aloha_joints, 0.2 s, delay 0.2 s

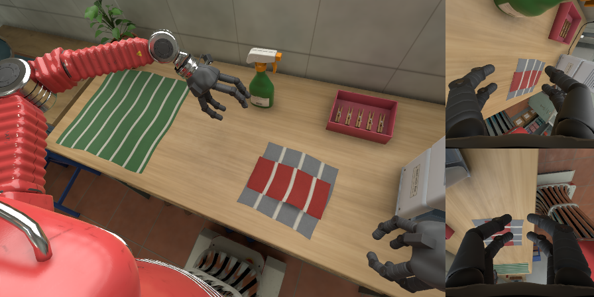R joints 120 94 -96 133 113 -91 -134, 325 -350 151, 1 30 -96, -100 7 1, 25, tips 18 -21 146, 18 20 146, -18 20 147, -18 -20 147. L joints 109 42 -103 95 -54 54 -37, 562 69 138, 2 -64 -77, 19 -75 63, 84, tips 19 50 147, 18 -50 147, -18 -50 147, -18 50 147. Torso joints 334. Camera 201 -158 687, 36 32 -88, 40 -90 -16
[1.902, 0.730, -1.799, 1.657, -0.936, 0.941, -0.652, 0.67, 0.019, 0.050, 0.147, 0.018, -0.050, 0.147, -0.018, -0.050, 0.147, -0.018, 0.050, 0.147, 2.096, 1.647, -1.682, 2.314, 1.967, -1.595, -2.347, 0.20, 0.018, -0.021, 0.146, 0.018, 0.020, 0.146, -0.018, 0.020, 0.147, -0.018, -0.020, 0.147, 0.334]

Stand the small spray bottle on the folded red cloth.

[1.867, 0.704, -1.802, 1.435, -0.750, 1.012, -0.497, 0.67, 0.019, 0.050, 0.147, 0.018, -0.051, 0.147, -0.018, -0.051, 0.146, -0.018, 0.051, 0.147, 2.098, 1.646, -1.680, 2.313, 1.970, -1.598, -2.347, 0.20, 0.018, -0.021, 0.146, 0.018, 0.021, 0.146, -0.018, 0.021, 0.146, -0.018, -0.021, 0.146, 0.332]
